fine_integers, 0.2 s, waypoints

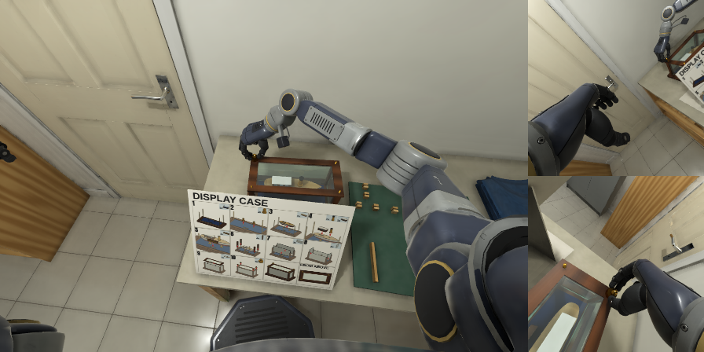R 577 -49 977, 0 -1 -100, 22 97 -1, 14, tips 14 33 124, 24 61 125, 6 62 126, -10 40 64, -22 40 58. L 375 412 1260, 18 -11 -98, -85 49 -21, 66, tips 15 -6 125, 21 -87 125, 4 -87 125, -12 -88 122, -27 -89 109. Base. Head -9 56. Camera 101 -9 1577, 55 -8 -83, -15 -99 0
57739,-4947,97749,3516,31185,-115,1400,1406,3258,12363,2366,6108,12512,648,6209,12557,-977,4039,6365,-2150,3973,5766,37519,41203,125952,-15115,26192,-2792,6587,1517,-645,12477,2147,-8720,12542,412,-8743,12537,-1244,-8772,12158,-2714,-8871,10934,0,0,0,-1485,9859

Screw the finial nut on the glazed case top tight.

57632,-4855,97198,9246,30014,-134,0,1593,3824,12229,2325,5902,12458,645,5721,12381,-981,4045,6178,-2097,3942,5599,37700,41217,125920,-15128,26208,-2772,6587,1524,-641,12477,2149,-8703,12543,411,-8769,12535,-1214,-8812,12159,-2747,-8970,10903,4,-3,0,-1484,9856
